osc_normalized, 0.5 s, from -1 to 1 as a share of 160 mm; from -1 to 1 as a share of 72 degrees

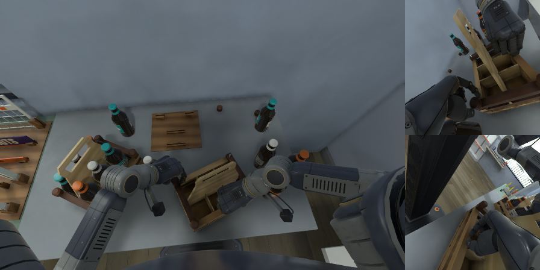R 210 -105 87, 9 5 -99, -36 93 1, 0, tips 15 37 124, 16 58 125, 6 44 74, -9 40 67, -21 39 59. L 307 66 113, 1 -1 -100, -58 82 -1, 5, tips 0 -32 124, 31 -60 125, 7 -45 70, -10 -42 62, -22 -40 56. Base. Head -6 60. Camera 96 -7 774, 50 -5 -87, -10 -99 0

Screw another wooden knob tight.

[0.000, 0.000, 0.000, 0.000, 0.000, 0.000, 0.95, 0.000, 0.000, 0.000, -0.006, -0.002, -0.001, 0.000, 0.000, 0.000, 0.000, 0.000, 0.000, 0.000, 0.000, 0.000, 0.000, 0.000, 0.000, 0.000, 0.000, 0.000, 0.61, 0.123, 0.047, 0.001, -0.111, -0.046, 0.000, 0.000, 0.000, 0.000, 0.000, 0.000, 0.000, 0.000, 0.000, 0.000, 0.000, 0.000, 0.000, 0.000, 0.000]
